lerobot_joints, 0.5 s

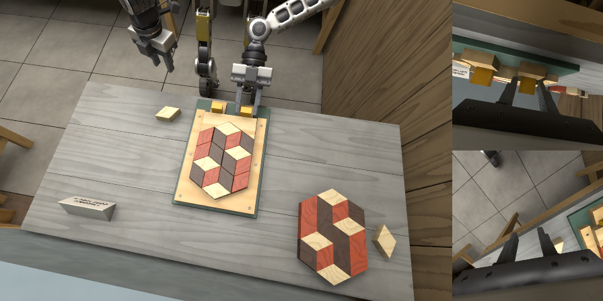R joints 90 20 -92 69 -89 89 69, 540 -100 93, 0 0 -100, 33 94 0, 40. L joints 78 37 -100 93 -161 55 87, 626 160 49, 83 0 -56, 0 100 0, 40. Torso joints 413. Base. Camera 974 176 641, -34 -8 -94, -17 98 -2
{"right_j1.pos": 90.4, "right_j2.pos": 20.2, "right_j3.pos": -91.6, "right_j4.pos": 69.4, "right_j5.pos": -89.0, "right_j6.pos": 88.5, "right_j7.pos": 68.8, "right_grip.pos": 36, "left_j1.pos": 77.7, "left_j2.pos": 36.8, "left_j3.pos": -99.7, "left_j4.pos": 93.1, "left_j5.pos": -160.9, "left_j6.pos": 55.4, "left_j7.pos": 87.0, "left_grip.pos": 36, "t1.pos": 412.6, "forward.pos": 0.0, "left.pos": 0.0, "turn_left.pos": 0.0}

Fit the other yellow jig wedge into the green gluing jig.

{"right_j1.pos": 90.4, "right_j2.pos": 20.2, "right_j3.pos": -91.6, "right_j4.pos": 69.4, "right_j5.pos": -89.0, "right_j6.pos": 88.5, "right_j7.pos": 68.7, "right_grip.pos": 36, "left_j1.pos": 81.1, "left_j2.pos": 38.6, "left_j3.pos": -98.2, "left_j4.pos": 97.6, "left_j5.pos": -155.5, "left_j6.pos": 58.9, "left_j7.pos": 83.5, "left_grip.pos": 36, "t1.pos": 412.8, "forward.pos": 0.0, "left.pos": 0.0, "turn_left.pos": 0.0}
